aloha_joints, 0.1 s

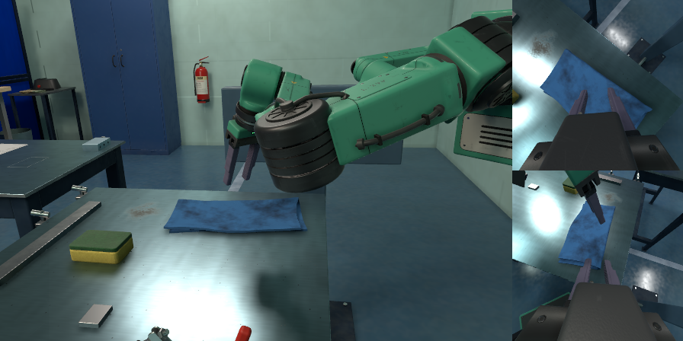R joints 88 25 -95 100 -108 43 -157, 431 141 117, 34 60 -72, 87 -49 0, 24. L joints 36 68 -40 122 56 -82 45, 503 287 90, 39 2 -92, 1 -100 -1, 38. Torso joints 772. Camera -172 724 373, 77 -55 -32, -59 -80 -3
[0.624, 1.179, -0.702, 2.126, 0.983, -1.423, 0.794, 0.48, 1.541, 0.432, -1.653, 1.754, -1.889, 0.753, -2.744, 0.30, 0.772]

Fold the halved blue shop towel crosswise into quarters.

[0.656, 1.198, -0.690, 2.165, 1.167, -1.497, 0.559, 0.48, 1.555, 0.466, -1.647, 1.799, -1.881, 0.768, -2.735, 0.30, 0.772]
